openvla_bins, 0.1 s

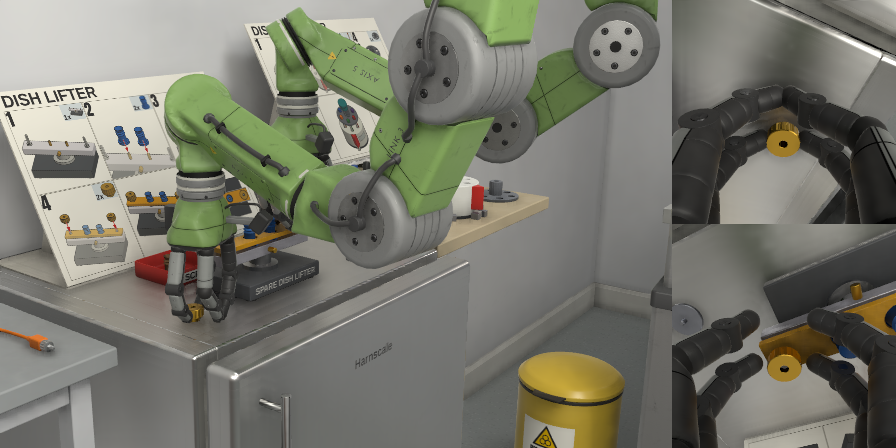R -56 -12 1293, -1 96 27, -85 14 -51, 32, tips 18 -24 146, 18 24 146, -18 25 146, -18 -25 147. L -166 109 1121, 0 96 27, -30 26 -92, 0, tips 18 4 145, 18 -6 146, -18 -17 146, -18 17 146. Base. Camera 422, 1 -96 -27

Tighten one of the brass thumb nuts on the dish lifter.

129 128 128 128 120 126 65 128 128 128 128 128 128 128 128 128 128 128 128 128 128 128 128 128 128 0 128 128 128 128 128 128 128 128 128 128 128 128 128 128 128
